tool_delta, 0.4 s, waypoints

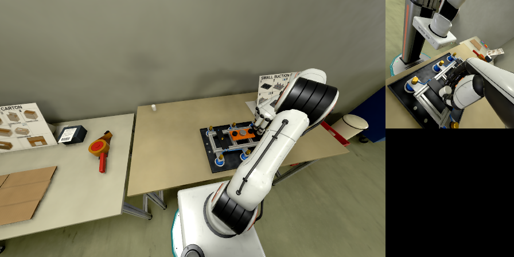R 413 590 483, 0 100 -1, -88 0 -47, 25, tips 20 42 176, 34 88 178, 9 88 178, -15 61 79, -31 60 72. Base. Camera 726, 0 78 63, 100 0 0

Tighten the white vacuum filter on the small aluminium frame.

R499499500501499424507t501496500i500504500m500504500r500501500l501499500 B500500500
